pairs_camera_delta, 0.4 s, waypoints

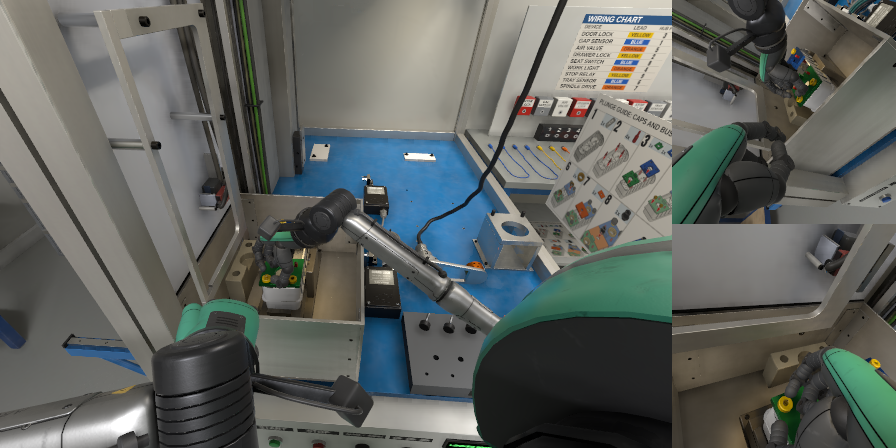R -132 106 611, -25 88 40, -66 -45 59, 14, tips 18 26 106, 17 67 108, 7 44 75, -10 40 66, -21 39 60. L -134 171 376, -37 70 61, 4 67 -74, 0, tips 33 -78 95, 29 -110 121, 5 -40 64, -10 -37 59, -22 -38 54. Base. Head -36 36. Camera 1436, 2 -80 -60

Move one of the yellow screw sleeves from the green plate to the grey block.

R: position x=-13 y=+12 z=+32 rotation rx=+0.1 ry=-0.1 rz=+0.1 grip=+1 thumb thumb_x=+0 thumb_y=+0 thumb_z=+0 index index_x=+0 index_y=-1 index_z=+0 middle middle_x=+0 middle_y=+0 middle_z=+0 ring ring_x=+0 ring_y=+0 ring_z=+0 little little_x=+0 little_y=+0 little_z=+0 | L: position x=+0 y=+0 z=+0 rotation rx=+0.0 ry=+0.1 rz=+0.0 thumb thumb_x=+0 thumb_y=+0 thumb_z=+0 index index_x=+1 index_y=+1 index_z=+0 middle middle_x=+0 middle_y=+0 middle_z=+0 ring ring_x=+0 ring_y=+0 ring_z=+1 little little_x=+0 little_y=+0 little_z=+0 | base forward=+0 left=+0 turn_left=+0.0
